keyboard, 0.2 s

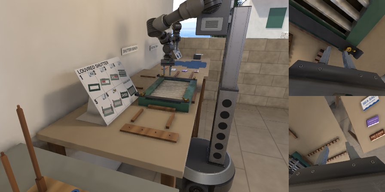R 313 207 1835, 0 100 0, 60 0 80, 54. L 189 369 1449, -1 100 0, -100 -1 3, 37. Base. Camera 446, 0 37 93, 100 0 0

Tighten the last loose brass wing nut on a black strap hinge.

L> a3 r1 s18 q3 x1
